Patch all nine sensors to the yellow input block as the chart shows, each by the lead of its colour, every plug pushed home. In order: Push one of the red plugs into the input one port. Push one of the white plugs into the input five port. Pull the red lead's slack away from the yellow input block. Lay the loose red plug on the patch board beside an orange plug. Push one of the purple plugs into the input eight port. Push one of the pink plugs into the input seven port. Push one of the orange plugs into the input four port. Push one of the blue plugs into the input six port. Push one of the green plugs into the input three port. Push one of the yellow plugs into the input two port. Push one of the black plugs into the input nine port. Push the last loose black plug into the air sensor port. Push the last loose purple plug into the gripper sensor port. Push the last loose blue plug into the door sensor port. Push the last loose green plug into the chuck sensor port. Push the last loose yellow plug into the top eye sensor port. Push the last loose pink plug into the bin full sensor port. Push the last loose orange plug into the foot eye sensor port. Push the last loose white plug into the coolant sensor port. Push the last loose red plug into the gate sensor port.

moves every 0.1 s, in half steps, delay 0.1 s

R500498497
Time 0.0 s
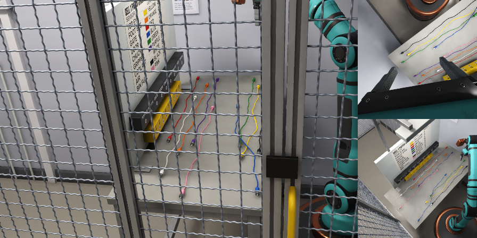C528 R581634710500600500442500419110

E495510
E482535
E465568
E451596
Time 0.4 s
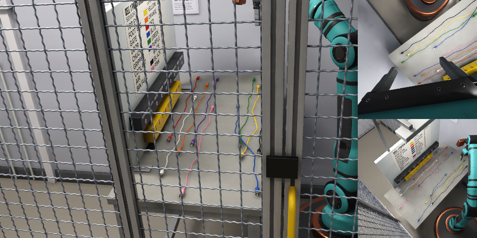C528 R581634710500600500442500419110

E445607
E450597
E465568
hold
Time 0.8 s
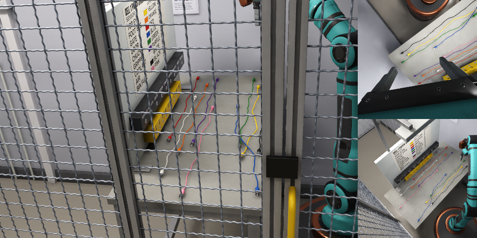C528 R581634710500600500442500419110

hold
hold
hold
hold
hold
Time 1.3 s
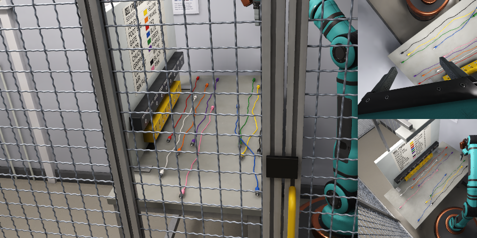C528 R581634710500600500442500419110

R490492485505496507460
R476486473509492513460
R459476456515488521460
R446470443518484529500
R431464428522482536500
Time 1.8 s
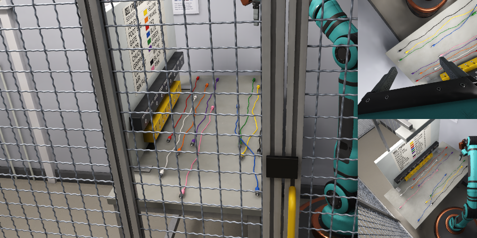C528 R576632706493600505445500416107

R421458420523482540460
R412452410524484544460
R405448404523486545463
R403446398521486548500
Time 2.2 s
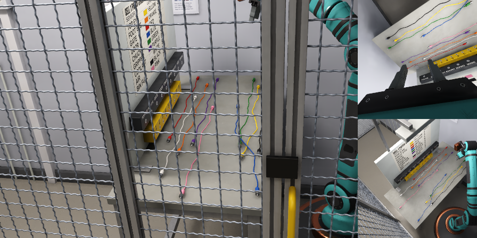C528 R566627695474596514453500412043

R399444394520486548500
R401442392519486549500
R403442395520486548500
R406444399519486548500
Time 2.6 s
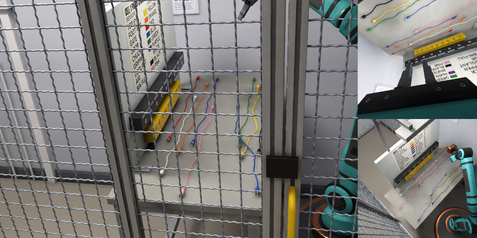C528 R547618677448582522461500408027

R412446402517484547500
R420450411516482545500
R430454419514482544500
R443462433511482538500
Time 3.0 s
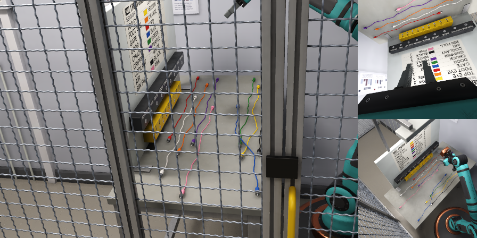C528 R535610664430567524468500405027

R456468447508486531500
R471478465504490522500
hold
hold
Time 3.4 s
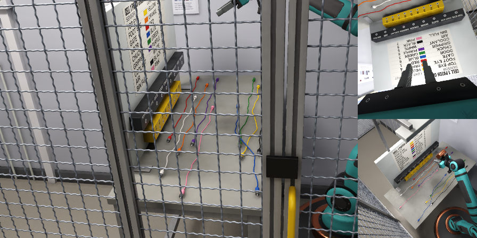C528 R526605654417551521476500403027

hold
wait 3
R504498499
R503498497
hold
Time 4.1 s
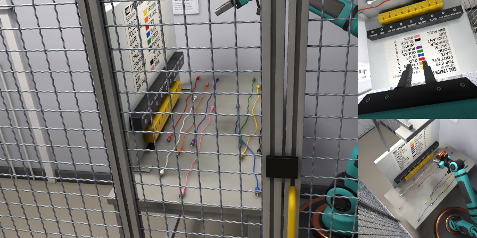C528 R526605654416550520476500403027

hold
hold
R493516496500496500500
R481536490501490498500
R467564483501484498500
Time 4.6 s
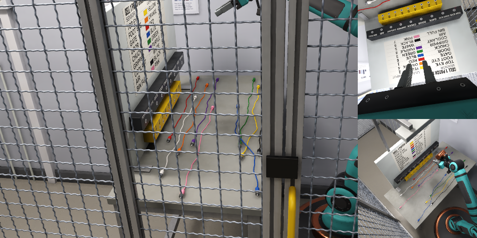C528 R525607653416550519478500402027

R456582479502478498500
R448600474501474496500
R440612471501470496500
R435620468501466496500
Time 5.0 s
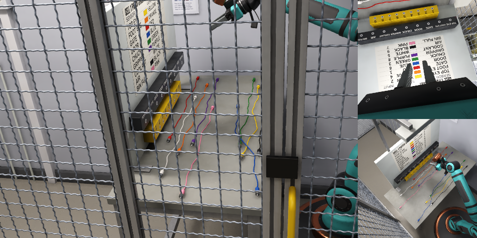C528 R516622650415552508491501400027

R435624468502462496500
R435626469504458496500
R434628467504456494500
R434630467504454494500
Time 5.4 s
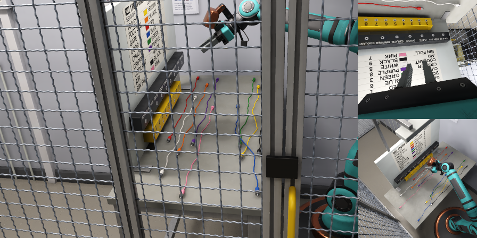C528 R505643645416554491513503401027

R436628465505454495500
R437628467507452495500
R436628468507452496500
R437628468508454496500
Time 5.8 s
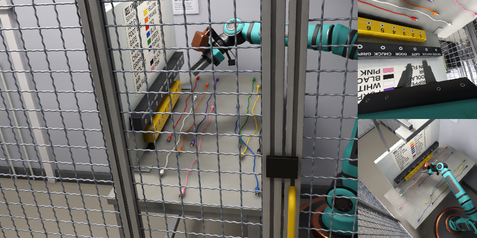C528 R494664640423557472538506408027

R437628469507454499500
R439628470507456499500
R439630470507458500503
R439630472507460500500
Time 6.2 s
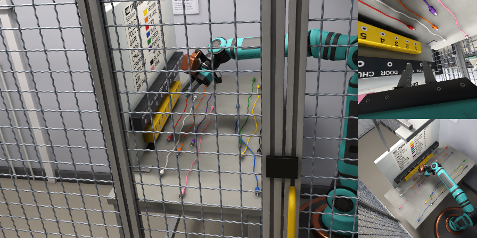C528 R485682636431559458557509419027

R440628473507464500500
R442622475507468501500
R445614476506472500500
R454600481506478500500
